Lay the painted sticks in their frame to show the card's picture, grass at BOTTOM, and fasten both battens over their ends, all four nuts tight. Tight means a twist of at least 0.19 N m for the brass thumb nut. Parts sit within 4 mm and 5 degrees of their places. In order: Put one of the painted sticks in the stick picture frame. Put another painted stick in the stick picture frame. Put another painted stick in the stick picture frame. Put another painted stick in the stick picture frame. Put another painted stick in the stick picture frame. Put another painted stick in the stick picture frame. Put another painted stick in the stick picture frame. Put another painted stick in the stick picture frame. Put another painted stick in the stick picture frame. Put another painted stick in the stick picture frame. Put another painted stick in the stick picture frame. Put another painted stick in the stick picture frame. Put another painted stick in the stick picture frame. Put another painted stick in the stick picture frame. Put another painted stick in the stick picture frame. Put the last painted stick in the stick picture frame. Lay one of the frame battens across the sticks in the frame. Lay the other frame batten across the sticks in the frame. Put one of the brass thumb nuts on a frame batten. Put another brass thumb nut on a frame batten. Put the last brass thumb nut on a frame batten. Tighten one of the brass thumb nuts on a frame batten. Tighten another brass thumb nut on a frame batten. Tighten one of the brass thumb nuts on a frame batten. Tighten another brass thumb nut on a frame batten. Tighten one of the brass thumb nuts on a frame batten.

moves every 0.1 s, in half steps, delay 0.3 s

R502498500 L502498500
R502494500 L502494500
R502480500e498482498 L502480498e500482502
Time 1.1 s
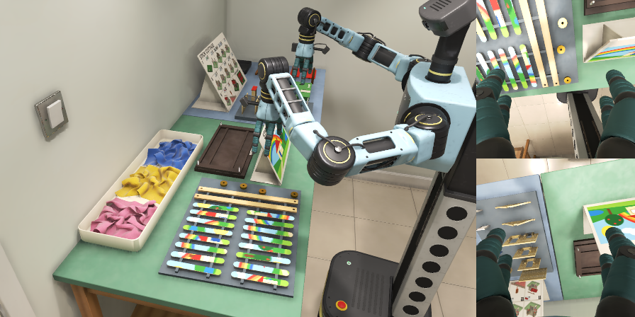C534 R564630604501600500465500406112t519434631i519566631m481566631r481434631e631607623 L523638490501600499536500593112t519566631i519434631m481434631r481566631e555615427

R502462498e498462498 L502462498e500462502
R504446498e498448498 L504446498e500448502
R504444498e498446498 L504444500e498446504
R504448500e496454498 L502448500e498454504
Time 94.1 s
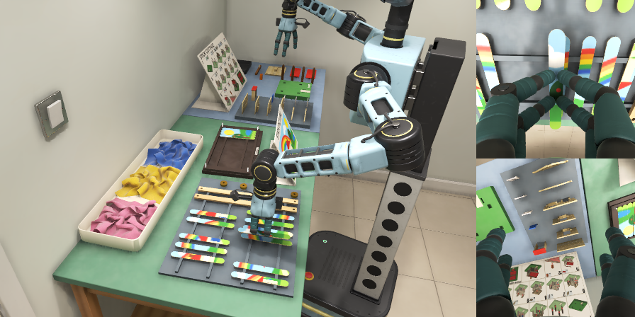C534 R551617646501600500453500412112t519434631i519566631m481566631r481434631e619593656 L517681440500600500518500598002t518509629i519492629m481492629r481509630e587597419

L481488630i500515492m500516491r500483491e408506518
L480490627t500490495i500516491m500518490r500482490e399504526
L478492627t500489495i500517491m500519490r500481490e392504537
L478494627t500488494i500518490m500520489r500479488
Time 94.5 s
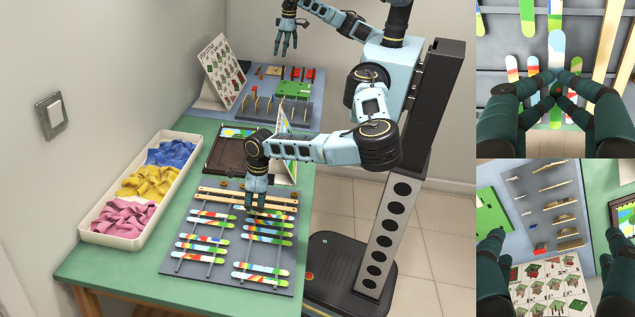C534 R550617646501600500453500412112t519434631i519566631m481566631r481434631e619593656 L514678462500600499518501598002t518509629i519492629m481492629r481509630e576598420

L480496627t500487494i500520489m500521488r500478488
L479498629502498501500t500487493i500521488m500522487r500477487
L477498629t500486493i500522487m500523486r500476486
L477496629e401496591
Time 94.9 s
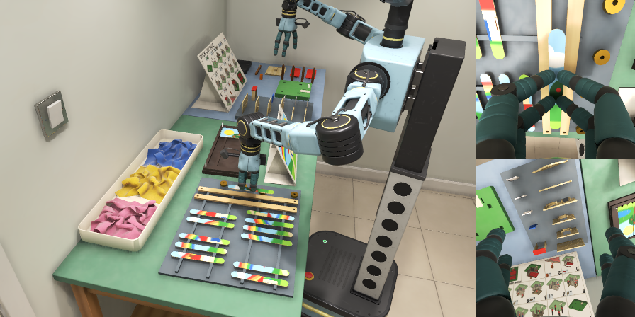C534 R550617646501600500453500412112t519434631i519566631m481566631r481434631e619593656 L509677485501600499517501598002t518509629i519492629m481492629r481509630e557599426

L477496629e409490599
L477496629e419492608
L477496630e430498613
L477498630
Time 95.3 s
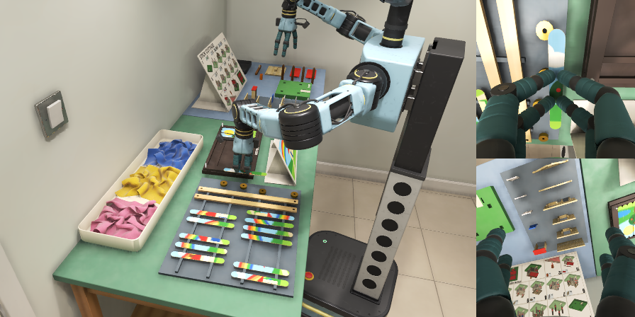C534 R550617646501600500453500412112t519434631i519566631m481566631r481434631e619593656 L505677508501600499517501599001t518509629i519492629m481492629r481509630e537599440

L479500629
L479502629
L479504629
L479502623
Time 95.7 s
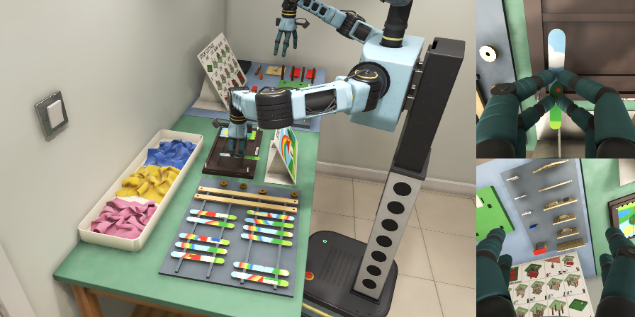C534 R550617646501600500453500412112t519434631i519566631m481566631r481434631e620593657 L500677532501600499516501599001t518509629i519492629m481492629r481509630e523598460

L482502611
L484502595
L484502581501498502500
L489502563
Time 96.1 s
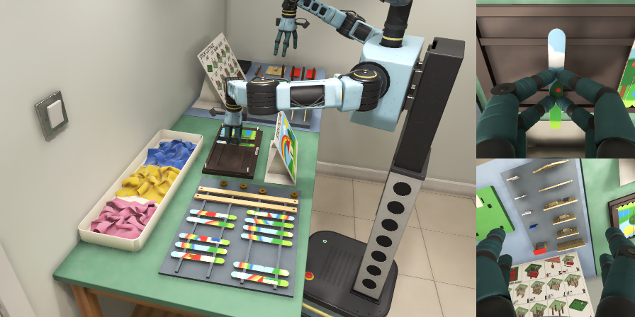C534 R551617646501600500453500412112t519434631i519566631m481566631r481434631e620593657 L496677555502600499517501599001t518509629i519492629m481492629r481509630e518601482

L491502547
L495502526
hold
hold
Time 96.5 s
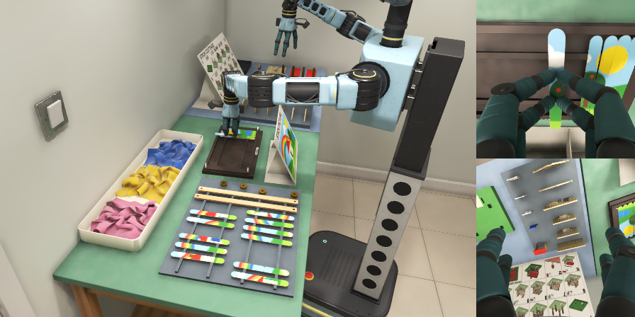C534 R551617646501600500453500412112t519434631i519566631m481566631r481434631e620593657 L494678570501600499516501599001t518509629i519492629m481492629r481509630e519603499

hold
hold
hold
hold
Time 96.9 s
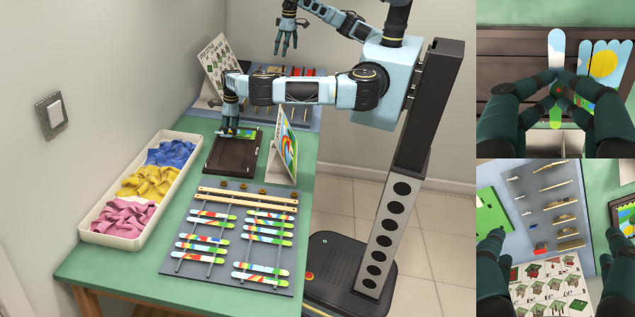C534 R551617646501600500453500412112t519434631i519566631m481566631r481434631e620593657 L493678572501600499516501599001t518509629i519492629m481492629r481509630e519604503

L501498496
L499498496
hold
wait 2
L507508512508500508500
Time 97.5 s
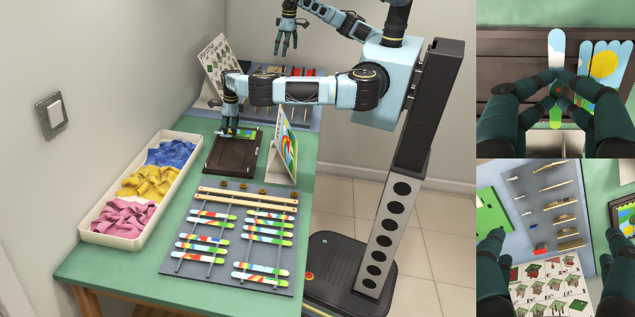C534 R551617646501600500453500412112t519434631i519566631m481566631r481434631e620593657 L493678572501600499516501599001t518509629i519492629m481492629r481509630e519604502

L512516524516500517500
L519522522519500520500
L520522512520498518500
L518520503513498512500
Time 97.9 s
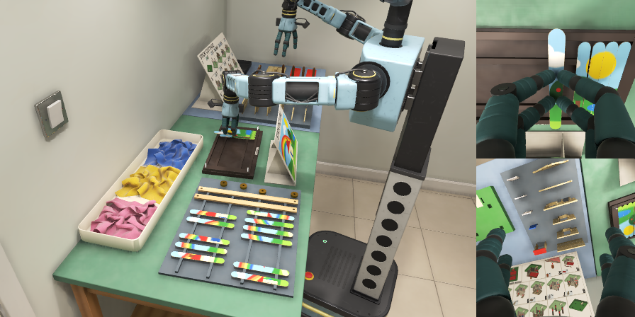C534 R551617646501600500453500412112t519434631i519566631m481566631r481434631e620593657 L493679574498600502516499599001t518509629i519492629m481492629r481509630e519604502

L515514498
L513508497503500503500
L511504497502500501500
L511502497502500499500
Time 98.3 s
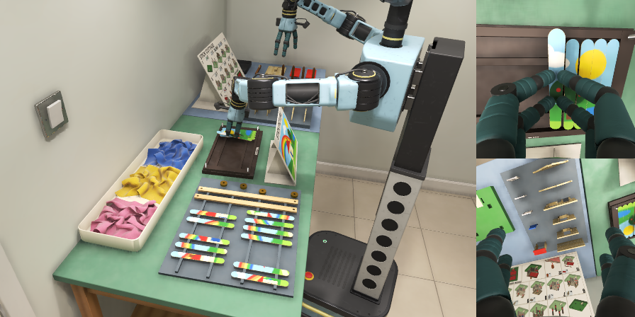C534 R551617646501600500453500412112t519434631i519566631m481566631r481434631e620593657 L496683576487599512515490598001t518509629i519492629m481492629r481509630e519605498

L510500494503500497500
L505502495508502492500
L501506496511502489500
L501506496t500490495i500516491m500517490r500482490
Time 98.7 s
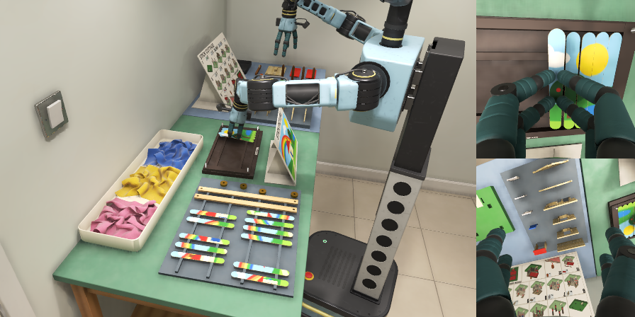C534 R551617646501600500453500412112t519434631i519566631m481566631r481434631e620593657 L498684576487598513515489598001t518509629i519492629m481492629r481509630e519605497

L501504496506500493500t500499500i500504499m500504498r500495498
L499506496509502488500t500505502i500494502m500494502r500505501
L497510497514504479500t500506502i500493502m500493502r500506501
L498508499514504481500t500506502i500491502m500491502r500507501
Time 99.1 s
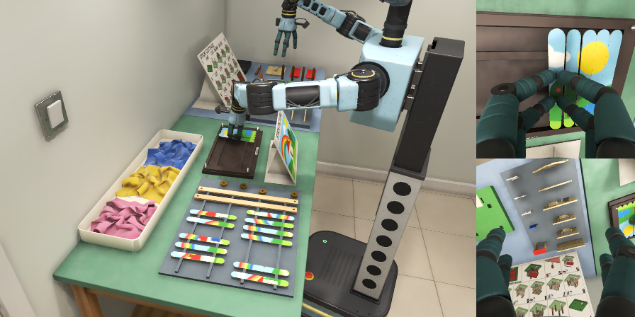C534 R550617646501600500453500412112t519434631i519566631m481566631r481434631e620593657 L498685576493598518515483597002t518509629i519492629m481492629r481509630e518606494

L498504501512502487500t500503501i500495501m500495501r500504501
L500502506i500498500m500498500
L502500507
L505498505
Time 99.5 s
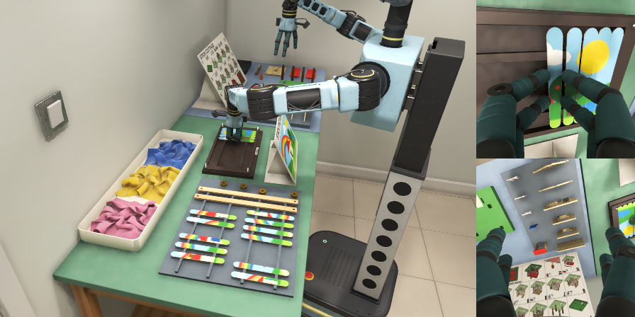C534 R551617646501600500453500412112t519434631i519566631m481566631r481434631e620593657 L497687576503597525515475596013t518515631i519485631m481485631r481515631e519609492

hold
L502492499
L501484496
L501476490
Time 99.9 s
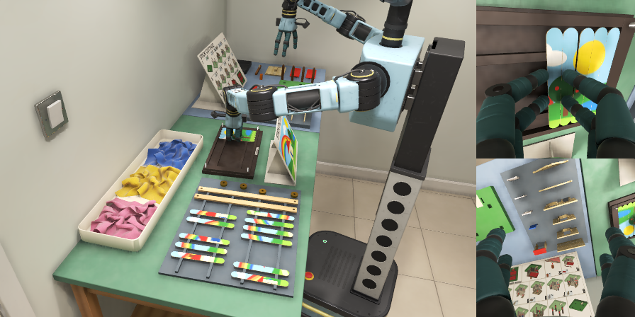C534 R551617646501600500453500412112t519434631i519566631m481566631r481434631e620593657 L498687577505596527515472595015t518515631i519485631m481485631r481515631e519610492

L499472481
L495470464
L491470442498502499500e497476451
L485474411496502501500
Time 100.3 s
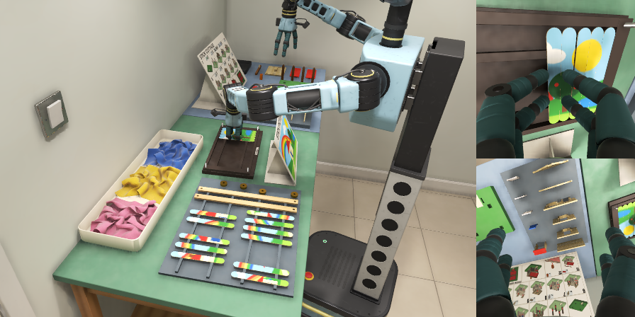C534 R551617646501600500453500412112t519434631i519566631m481566631r481434631e620593657 L498684576505596527515472595015t518515631i519485631m481485631r481515631e519609492

L481480387494502500500t500502500i500498500m500498500r500502500
L478486369492500500500
L475490363490502499500
L476494359489502501500
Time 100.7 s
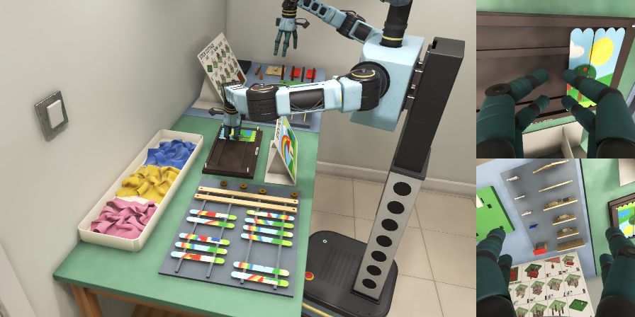C534 R551617646501600500453500412112t519434631i519566631m481566631r481434631e620593657 L496679567504596527515473595015t518515631i519485631m481485631r481515631e518605482

L478496359489502501500
L478498359487502501500
L476500359487502501500
L472500358487502501500
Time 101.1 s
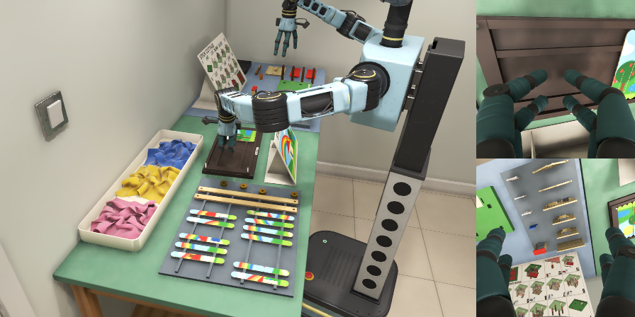C534 R551617646501600500453500412112t519434631i519566631m481566631r481434631e620593657 L491677540504598521516478596019t518517631i519483631m481483631r481517631e522603464

L469500357489500501500
L471500355489500501500
L474502354489502501500
L477500355487502501500
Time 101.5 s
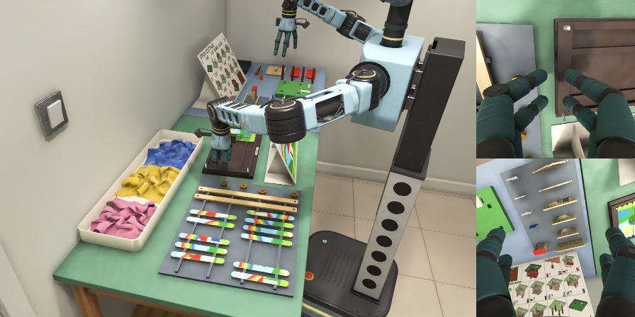C534 R551617646501600500453500412112t519434631i519566631m481566631r481434631e620593657 L486677515503599515517485597019t518517631i519483631m481483631r481517631e529601449

L479500357487502501500
L480500360489502503500
L482504367489502503500
L485504382489500503500
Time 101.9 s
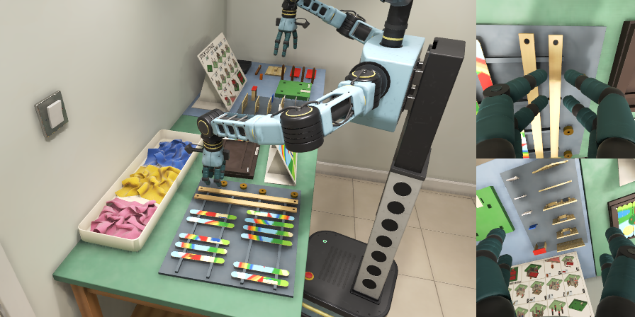C534 R550617646501600500453500412112t519434631i519566631m481566631r481434631e620593657 L482677488503600509518491598019t518517631i519483631m481483631r481517631e538600439

L488502401489500501500
L488500428
L493500450496500501500
L497498474496500501500
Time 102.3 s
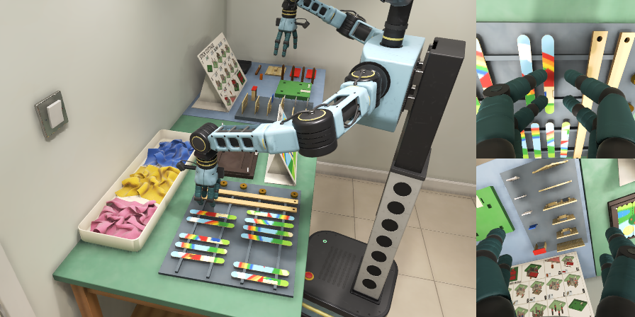C534 R550617646501600500453500412112t519434631i519566631m481566631r481434631e620593657 L478678465501600503519497598019t518517631i519483631m481483631r481517631e544599433

L501498490
hold
hold
hold
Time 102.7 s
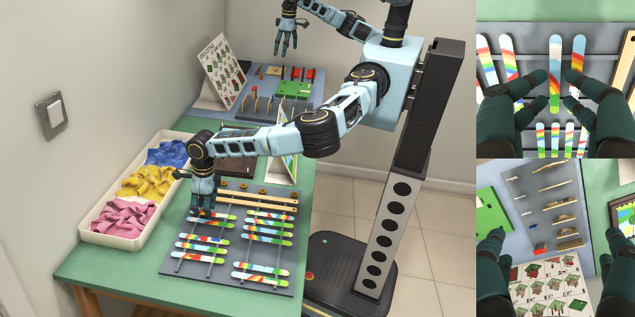C534 R550617646501600500453500412112t519434631i519566631m481566631r481434631e619593657 L477678456501600500519500598019t518517631i519483631m481483631r481517631e546599432

L502498501
hold
L503498503
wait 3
L506516500
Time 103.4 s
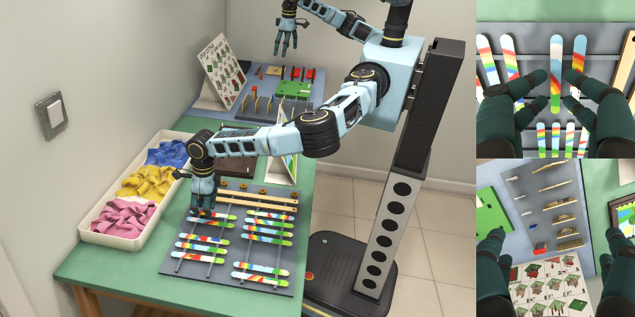C534 R550617646501600500453500412112t519434631i519566631m481566631r481434631e619593657 L477678456501600499519500598019t518517631i519483631m481483631r481517631e546599432

L511536499502502501500
L511548499
L508546500
L504534501
L501524502
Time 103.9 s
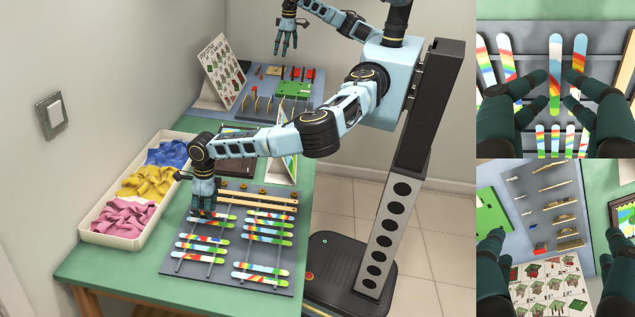C534 R550617646501600500453500412112t519434631i519566631m481566631r481434631e619593657 L477681456501600500520500598019t518517631i519483631m481483631r481517631e545600432

hold
hold
hold
Lt500494500i500504500m500505500r500495500
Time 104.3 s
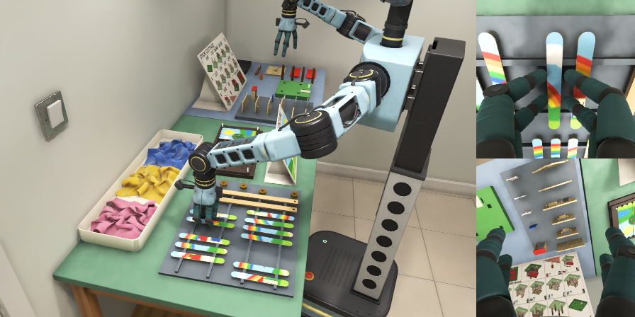C534 R550617646501600500453500412112t519434631i519566631m481566631r481434631e619593657 L478689456501600500520499598019t518517631i519483631m481483631r481517631e544601434

hold
Lt500494500r500495500
Lt500498499i500500501m500501500r500499500
Lt500494497i500508497m500509497r500491497
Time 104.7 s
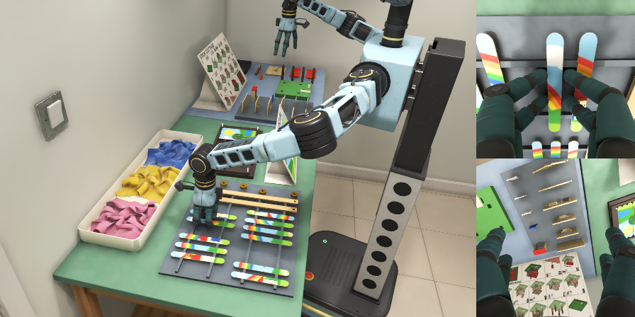C534 R550617646501600500453500412112t519434631i519566631m481566631r481434631e620593657 L478689456501600500520500598015t518515631i519484631m481484631r481516631e544601434

L502500499
Lt500494498i500510496m500510496r500491496
Lt500496499
Lt500496499i500505498m500505498r500494498
L502496501i500506498m500507497r500493497
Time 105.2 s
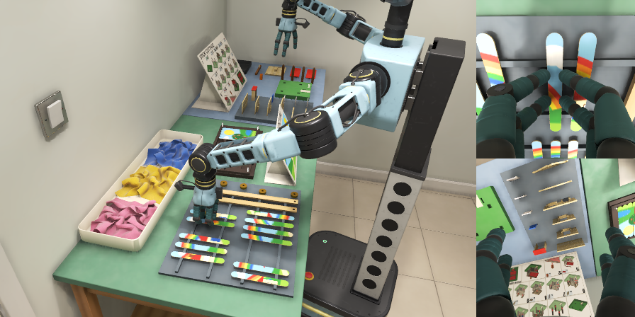C534 R551617646501600500453500412112t519434631i519566631m481566631r481434631e619593657 L478689456501600500520500598006t518510630i519488630m481489630r481511630e544601434

L502488501t500495498i500508497m500508496r500492496
L501480504t500494498i500509497m500510496r500491496
L504472509t500493497i500510496m500511495r500489495
L506466524i500511495m500512495r500488495
L507462541t500492496i500513494m500513494r500487494
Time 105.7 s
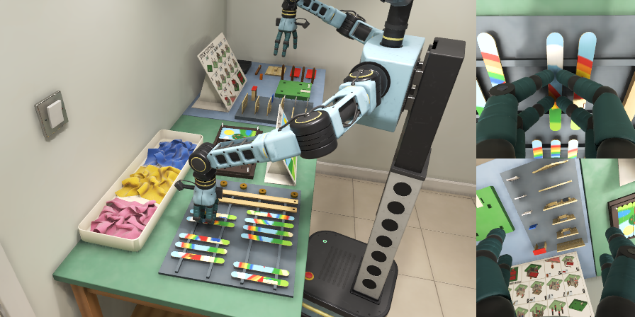C534 R550617646501600500453500412112t519434631i519566631m481566631r481434631e619593657 L478688456501600500520500598002t518508630i519491629m481491629r481508630e544601434

L508466560t500491496i500514493m500515493r500486493
L511470580t500490495i500515492m500516492r500485492
Re499500498 L513476597e473496522
L516480610500498500500m500515492e464496527
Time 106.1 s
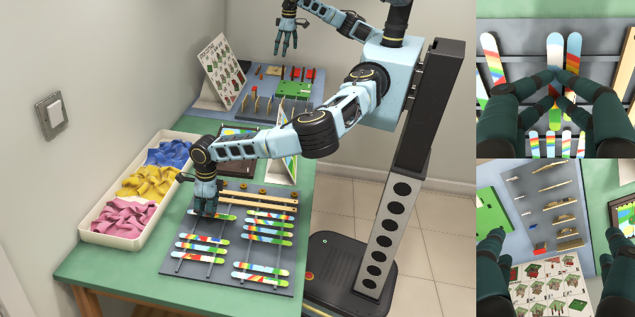C534 R551617646501600500453500412112t519434631i519566631m481566631r481434631e619593657 L478683460501600500520500598001t518508630i519491630m481491630r481508630e545600433

L517486621t500491496i500514493r500486493
L518488625m500515493
L520492626
L520492624500498500500
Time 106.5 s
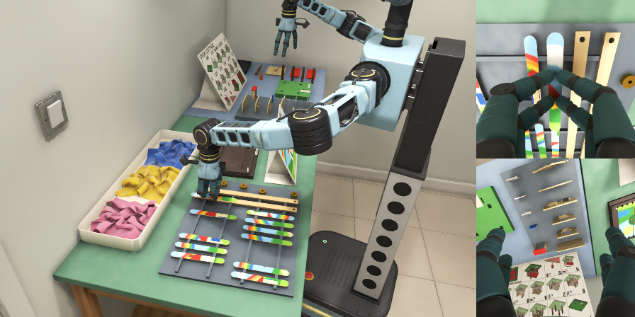C534 R550617646501600500453500412112t519434631i519566631m481566631r481434631e619593657 L480678477501600500520500598001t518508630i519491630m481491630r481508630e541599436

L521496622
L521498622e451504574
L518500623i500513493m500514493e454500579
L517498621502498501500
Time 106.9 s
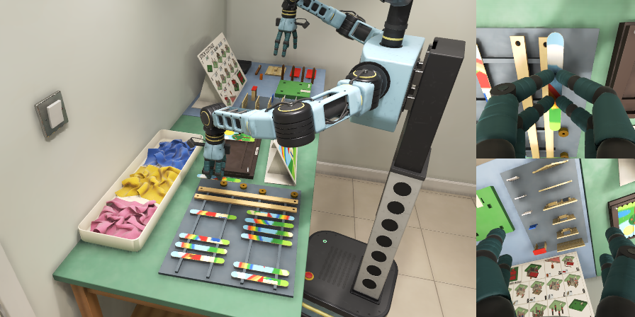C534 R550617646501600500453500412112t519434631i519566631m481566631r481434631e619594656 L483677499501600499519500598001t518508630i519491630m481491630r481508630e533600445

L517498621r500487493
L519500619i500513494
L519502619
L517502619
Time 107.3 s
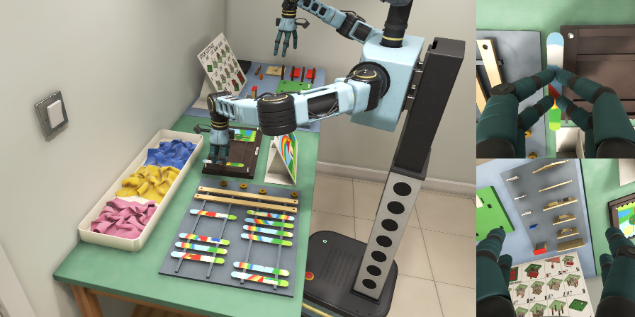C534 R550617646501600500453500412112t519434631i519566631m481566631r481434631e619594656 L485677522501600499518501598001t518508630i519491629m481491630r481508630e524600459

L516500616502498501500
L516500610
L516500593
L514500578501498502500
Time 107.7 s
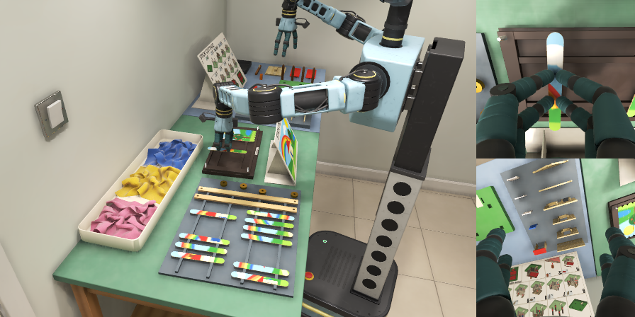C534 R551617646501600500453500412112t519434631i519566631m481566631r481434631e619594657 L488677544501600499517501599001t518508630i519491630m481491630r481508629e519602476

L510498561
L508498546
L506500524
L504500509
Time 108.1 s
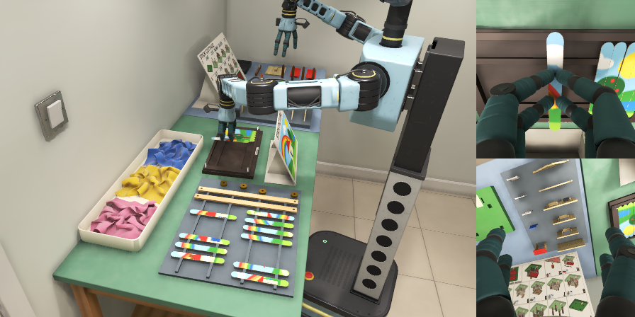C534 R551617646501600500453500412112t519434631i519566631m481566631r481434631e619594657 L490678562501600499516501599001t518508630i519491630m481491630r481508629e518604492

hold
hold
hold
hold
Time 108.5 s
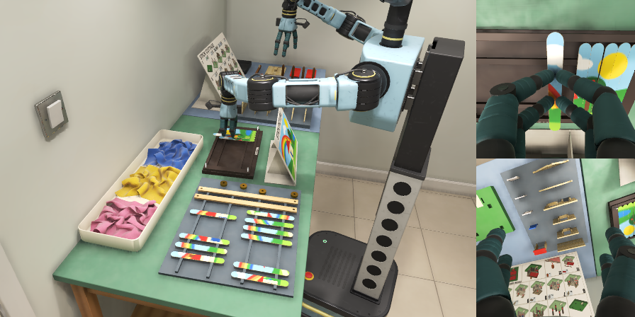C534 R551617646501600500453500412112t519434631i519566631m481566631r481434631e619594657 L491678568501600500516500599001t518508630i519491630m481491630r481508629e519605498

L501498496
hold
L499500496
L501500496
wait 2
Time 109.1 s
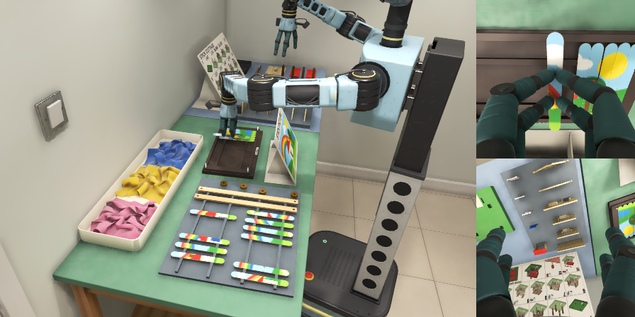C534 R551617646501600500453500412112t519434631i519566631m481566631r481434631e619594657 L491678568501600500516500599001t518508630i519491630m481491630r481508629e519605498

hold
L508506510506500508500
L515514523514500516500
L521522522519500520500e497504487
L521526514520500518500e498504479
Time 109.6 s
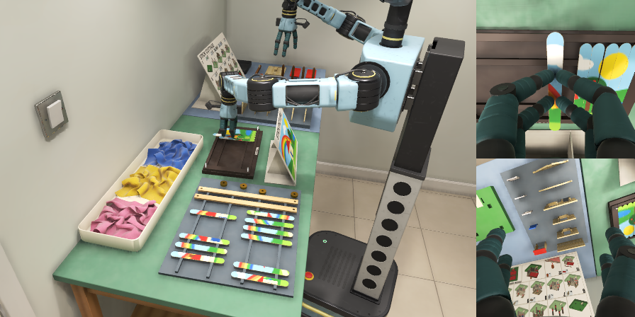C534 R551617646501600500453500412112t519434631i519566631m481566631r481434631e619594657 L491678568500600500516500599001t518508630i519491630m481491630r481508629e519605498

L519522505513500512500
L515516500509500506500
L513510497
L514504495
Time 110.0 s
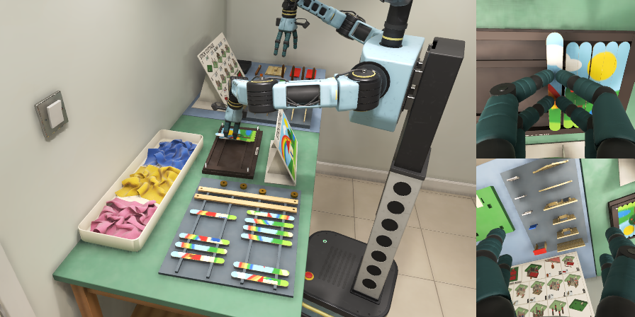C534 R551617646501600500453500412112t519434631i519566631m481566631r481434631e619594657 L494682572489599511516491598001t518507630i519490630m481491630r481508629e518605495

L512502495
L510500494503500497500
L505504495506500491500
L505506495509502488500t500492496i500513494r500487494
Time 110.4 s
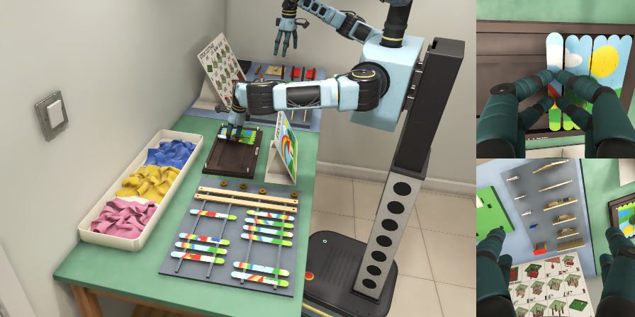C534 R551617646501600500453500412112t519434631i519566631m481566631r481434631e619594656 L496684572487598513516489598001t518508630i519490630m481491630r481508629e518606493

L504506495509502490500t500496498i500509496m500509496r500492496
L505502497t500502500i500501499m500501499r500501500
Lt500507501i500495501m500495501r500506501
Lt500507502i500494502m500494502r500507502
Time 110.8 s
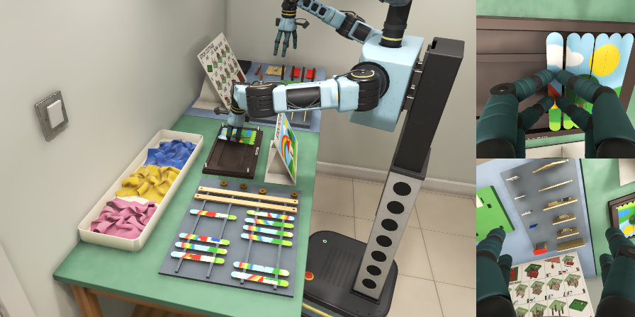C534 R550617646501600500453500412112t519434631i519566631m481566631r481434631e619594657 L496685572492598517516485598001t518508630i519490630m481491630r481508629e518607491

Lm500493502r500507502
L501500498501500498500m500496501r500504501
L497506497507502489500t500501500m500499500r500501500
L495510496515504481500
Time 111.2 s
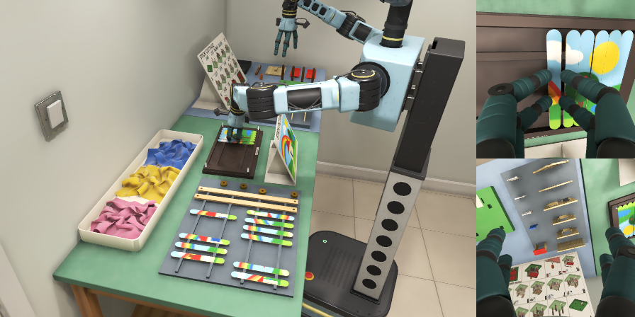C534 R551617646501600500453500412112t519434631i519566631m481566631r481434631e619594657 L497685572493598518516483597011t518514631i519487630m481487631r481513631e518607490

L494508500515504481500
L497504503512502487500
L502500507
L504500507
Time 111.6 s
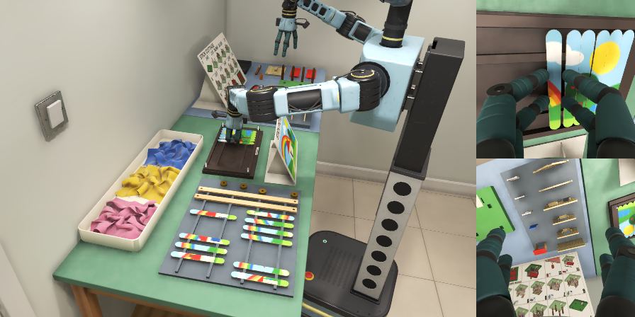C534 R551617646501600500453500412112t519434631i519566631m481566631r481434631e619594656 L497686572501597524516477596014t518515631i519485631m481485631r481515631e519609489

L504500507
L503498503
L502492499
L502484494
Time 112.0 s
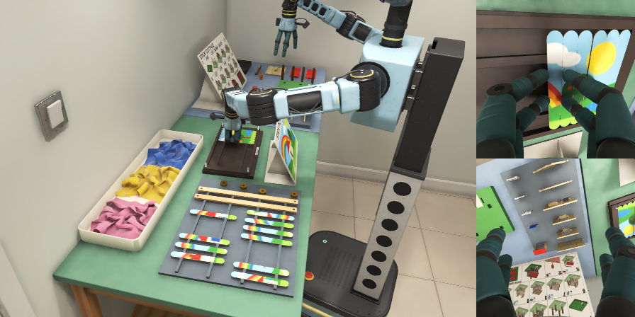C534 R551617646501600500453500412112t519434631i519566631m481566631r481434631e619594657 L496687573505596527515472595014t518515631i519485631m481485631r481515631e519611488

L501476488
L503472480
L504468462
L506468439
